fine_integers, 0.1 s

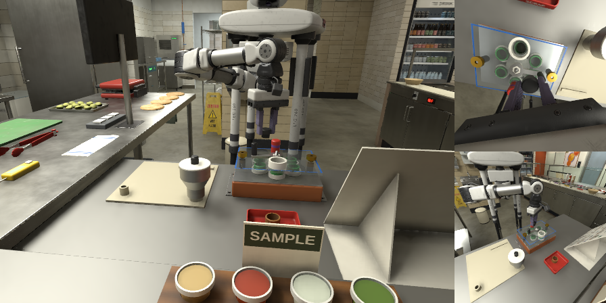R 661 145 183, 0 -1 -100, 66 -75 1, 31. Base. Camera 1449 338 418, -87 -35 -36, -38 93 1
66068,14496,18312,29281,11110,-109,3110,0,0,0

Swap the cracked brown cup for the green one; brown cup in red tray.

64506,17364,16112,28791,12535,-91,2195,1,1,0
